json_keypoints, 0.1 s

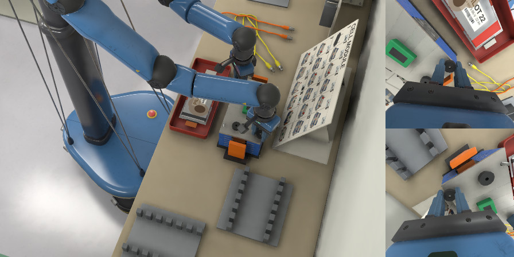R 632 -175 124, 0 0 -100, -92 38 0, 28. L 513 7 124, 0 0 -100, -61 79 0, 26. Base. Camera 704 -1035 1677, -16 46 -87, 95 31 -2
{"right": {"points": [631.9, -174.7, 243.7, 654.1, -184.3, 123.8, 610.1, -166.1, 123.6]}, "left": {"points": [513.1, 6.5, 244.3, 499.1, 25.0, 124.4, 527.0, -11.4, 124.3]}, "base": [0.0, 0.0, 0.000]}

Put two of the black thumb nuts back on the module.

{"right": {"points": [632.5, -175.8, 243.6, 638.9, -182.9, 123.6, 625.9, -167.7, 123.6]}, "left": {"points": [513.2, 6.5, 243.0, 511.4, 16.6, 123.0, 515.1, -3.0, 123.0]}, "base": [0.1, -0.2, 0.000]}
